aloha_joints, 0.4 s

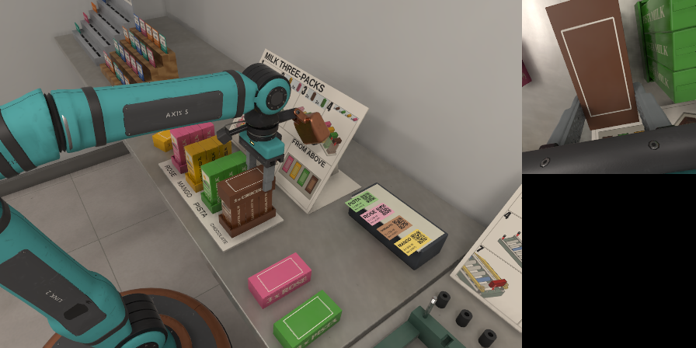R joints 0 -20 118 0 86 -1, 434 1 127, -5 -1 -100, -2 100 0, 55. Base. Camera 80 -555 694, 42 64 -64, 84 -54 0
[-0.007, -0.358, 2.059, -0.005, 1.492, -0.014, 0.50, 0.000, 0.000, 0.000]

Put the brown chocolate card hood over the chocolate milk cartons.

[-0.006, -0.357, 2.080, -0.005, 1.470, -0.014, 0.47, 0.000, 0.000, 0.000]
